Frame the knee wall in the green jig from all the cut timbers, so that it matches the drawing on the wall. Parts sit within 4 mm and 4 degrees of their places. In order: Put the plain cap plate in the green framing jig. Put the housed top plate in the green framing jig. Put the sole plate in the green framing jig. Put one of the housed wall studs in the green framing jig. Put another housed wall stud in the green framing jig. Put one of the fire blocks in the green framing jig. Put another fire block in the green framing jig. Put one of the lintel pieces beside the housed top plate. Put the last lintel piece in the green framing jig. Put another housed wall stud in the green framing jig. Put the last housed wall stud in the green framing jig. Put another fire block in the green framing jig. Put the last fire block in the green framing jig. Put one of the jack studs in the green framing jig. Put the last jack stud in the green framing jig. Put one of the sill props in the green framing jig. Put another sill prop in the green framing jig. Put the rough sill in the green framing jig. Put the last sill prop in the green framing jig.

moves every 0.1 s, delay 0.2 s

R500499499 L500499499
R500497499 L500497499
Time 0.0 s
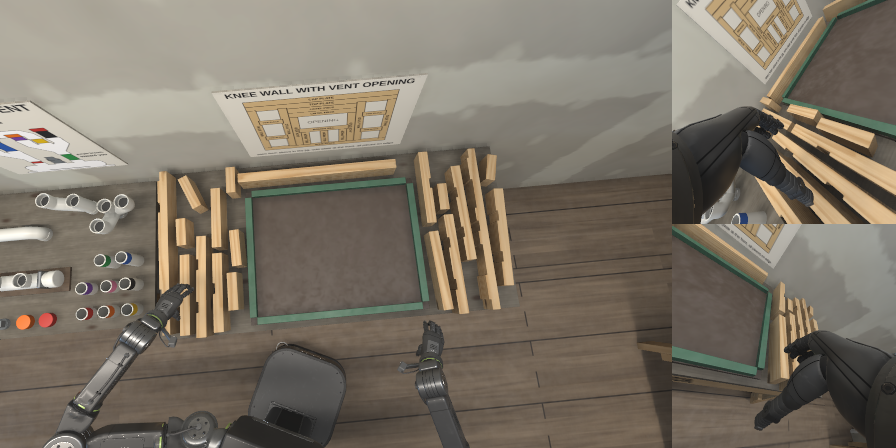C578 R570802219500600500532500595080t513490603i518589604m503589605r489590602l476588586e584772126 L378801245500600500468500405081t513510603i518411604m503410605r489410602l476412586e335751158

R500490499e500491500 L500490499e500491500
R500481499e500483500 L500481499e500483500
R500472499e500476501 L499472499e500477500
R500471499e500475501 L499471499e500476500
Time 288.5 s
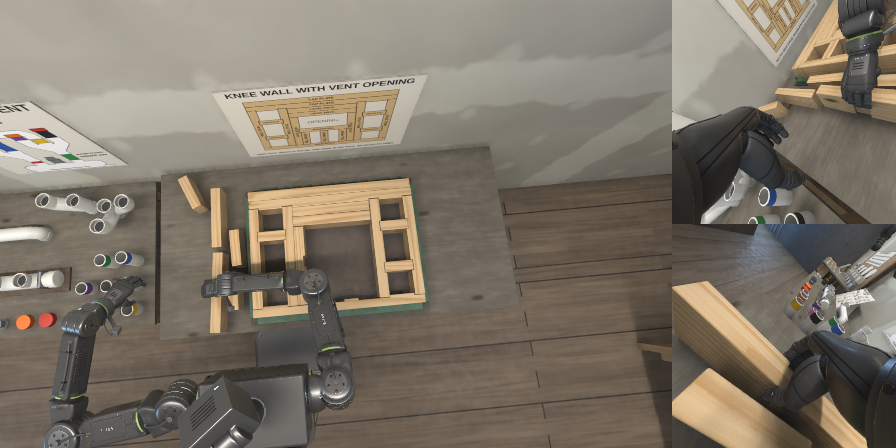C578 R389844254502600500401502486028t515515604i517559605m503551606r490550602l477557592e485793259 L338805253501600500461500408048t513491604i518430605m503431605r490430602l477428592e325769158

R504442500500500502500t500538485l500498499e504468513
R504448500l500497499
R504460499
R503475499
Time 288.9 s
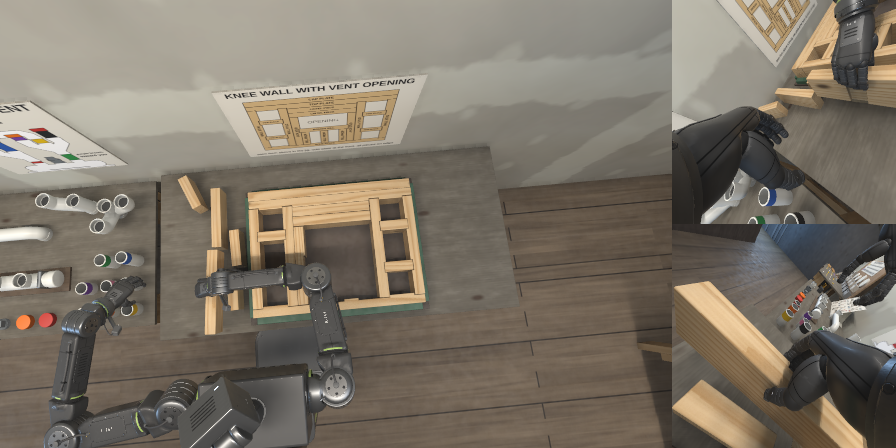C578 R390826255500600501401500485027t515515604i516559605m503551606r490550602l477555591e487783263 L338805253501600500461500408048t513491604i518430605m503431605r490430602l477428592e325769158

R502487499
hold
Rt499538485
hold
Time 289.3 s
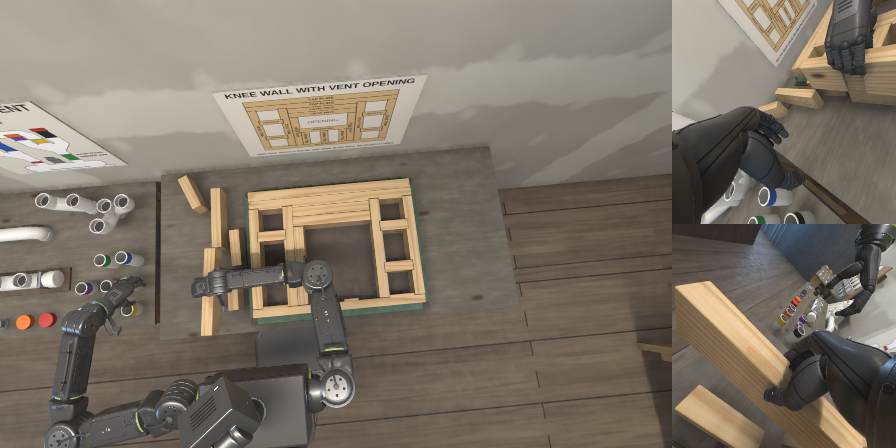C578 R391820255500600500401500485027t515515604i516559605m503551606r490549602l477554591e488781264 L338805253501600500461500408048t513491604i518430605m503431605r490430602l477428592e325769158

hold
R509498500
R519498502
R535498506500499499500t498539485m501487494l499500500
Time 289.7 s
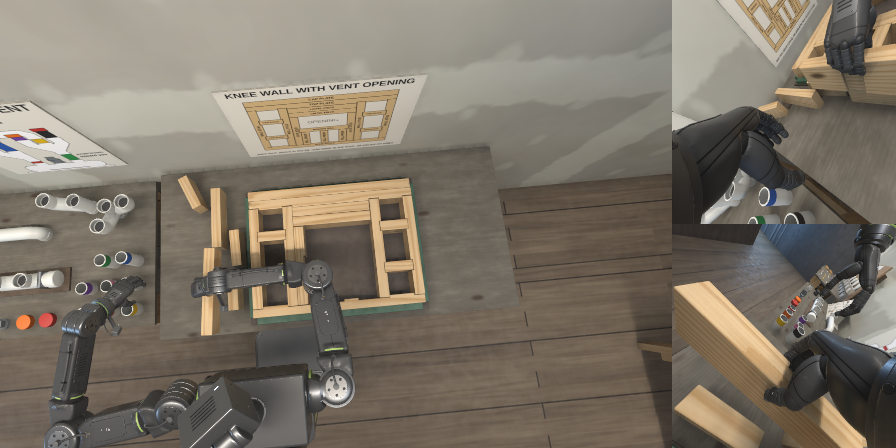C578 R391820255500600500401500485028t515515604i516559605m503551606r490550602l477554591e488780264 L338805253501600500461500408048t513491604i518430605m503431605r490430602l477428592e325769158

R550497509500499498500
R561497512499499497500
R567497514499500496500
R568498515e560494496
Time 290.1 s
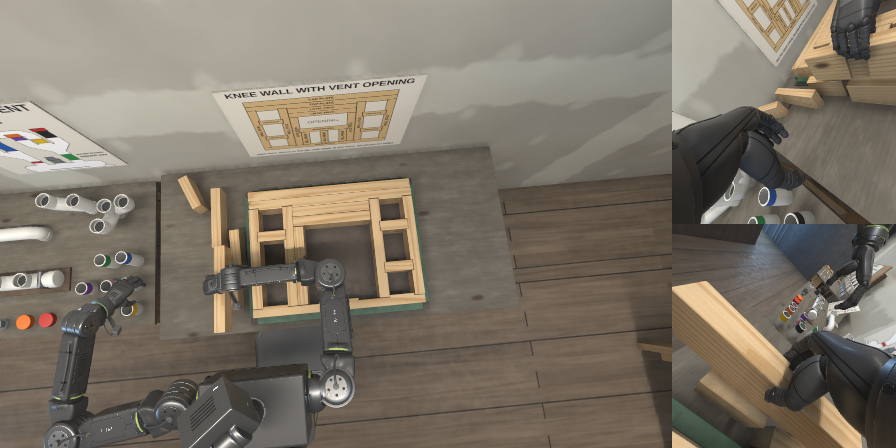C578 R406820258501600500401501485028t513515604i516559605m505551606r489550602l477555591e502781265 L338805253501600500461500408048t513491604i518430605m503431605r490430602l477428592e325769158

R568498514500499496500
R569498514500499496500
R569497514499499496500
R569498514499499496500
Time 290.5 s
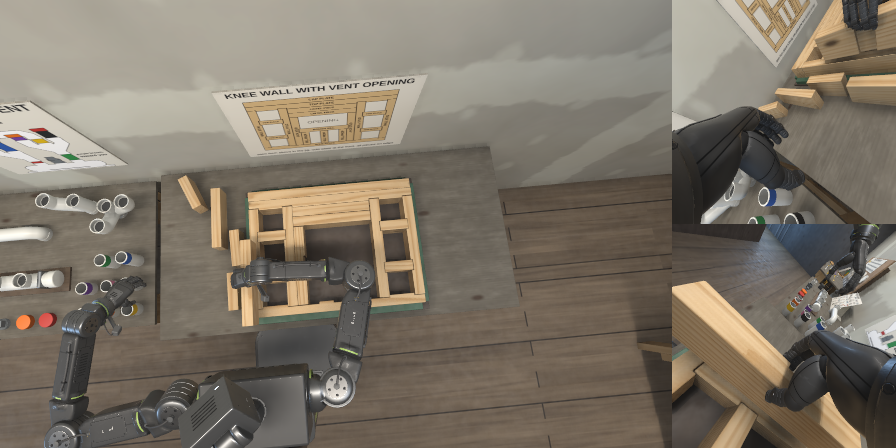C578 R426820263504600500401504484028t513515604i516559605m505551606r489550602l477555591e518780264 L338805253501600500461500408048t513491604i518430605m503431605r490430602l477428592e325769158

R569498515499499496500
R569499515499499495500e548490475
R569500515499500494500e544488474
R568500515499500494500e540488473
